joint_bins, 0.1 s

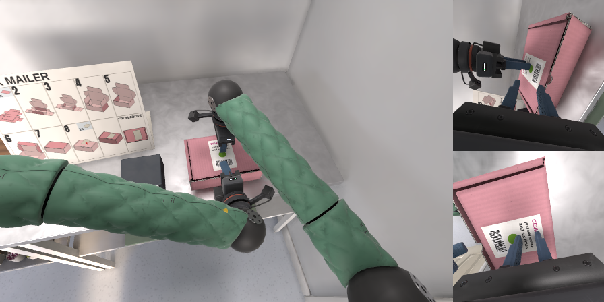R joints 50 20 -51 70 47 -95 -67, 919 -139 92, 0 0 -100, 98 21 0, 26. L joints 76 5 -116 90 12 -91 30, 803 -147 124, 88 19 -43, -42 -9 -90, 35. Torso joints 911. Base. Camera 506 -120 689, 55 -5 -84, 0 -100 6

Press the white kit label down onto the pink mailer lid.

127 131 129 135 129 124 131 60 130 133 128 138 127 123 128 121 128 128 128 128
